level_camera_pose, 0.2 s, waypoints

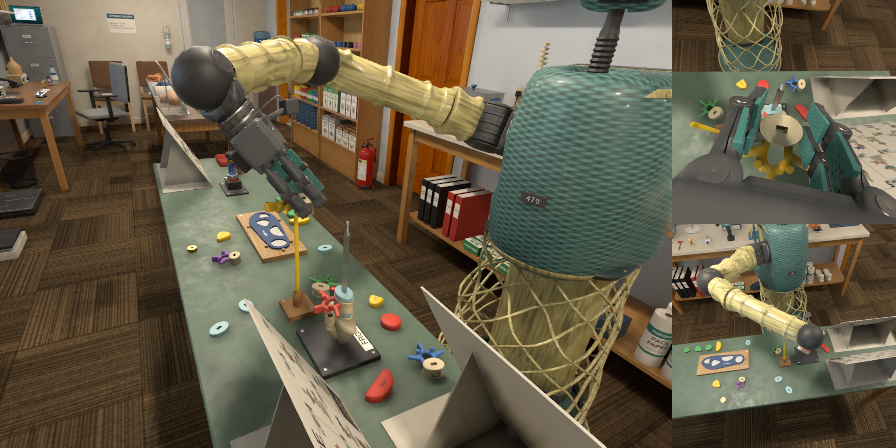R -39 236 596, 63 77 7, 11 0 -99, 48. Base. Camera 1316, 2 44 90, 100 -3 0
R490559399563577507511500401048 B500500500

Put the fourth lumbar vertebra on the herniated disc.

R499554402561576521533500406038
